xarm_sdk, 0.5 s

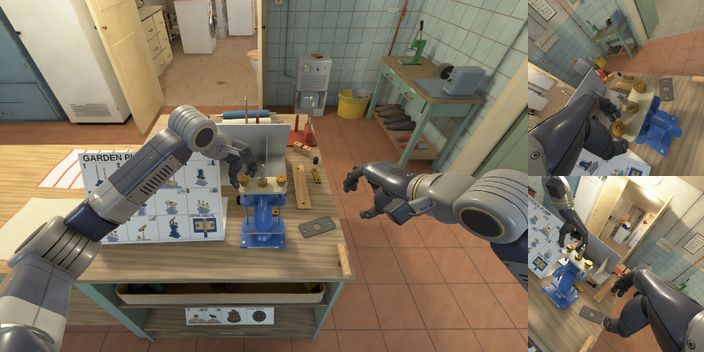R 458 -197 330, 25 18 -95, 92 26 29, 46, tips 15 16 124, 24 77 126, 6 78 125, -10 40 66, -21 39 59. L 589 55 268, 0 0 -100, -83 55 0, 42, tips 15 -18 125, 24 -76 126, 6 -76 126, -10 -40 65, -21 -40 59. Base. Head 0 43. Camera 117 0 717, 73 0 -68, 0 -100 0
right.set_servo_cartesian([458.2, -197.1, 330.1, 162.9, -6.0, 107.6])
right.set_gripper_position(409)
right.move_thumb(14.9, 16.0, 124.2)
right.move_index(24.2, 77.0, 125.6)
right.move_middle(6.0, 77.5, 125.3)
right.move_ring(-10.3, 40.2, 66.0)
right.move_little(-21.3, 39.0, 59.5)
left.set_servo_cartesian([589.1, 55.2, 267.5, 179.9, 0.0, -123.4])
left.set_gripper_position(374)
left.move_thumb(15.5, -18.3, 124.5)
left.move_index(23.5, -75.5, 125.8)
left.move_middle(6.3, -75.6, 125.6)
left.move_ring(-9.7, -39.7, 65.1)
left.move_little(-21.4, -39.6, 59.1)
base.move(0.0, 0.0, 0.0)
head.move(0.1, 42.9)

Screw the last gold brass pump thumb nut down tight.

right.set_servo_cartesian([458.0, -197.3, 330.2, 162.8, -6.0, 107.7])
right.move_thumb(14.8, 16.1, 124.2)
right.move_index(24.2, 76.9, 125.6)
right.move_ring(-10.5, 40.4, 66.0)
right.move_little(-21.1, 38.8, 59.1)
left.set_servo_cartesian([589.1, 54.1, 267.8, 179.7, 0.1, -69.2])
left.set_gripper_position(376)
left.move_thumb(15.3, -18.1, 124.5)
left.move_index(23.5, -75.5, 125.9)
left.move_middle(6.3, -74.9, 125.6)
left.move_ring(-9.7, -40.1, 65.5)
left.move_little(-20.8, -39.1, 59.5)
base.move(-0.1, 0.1, 0.0)
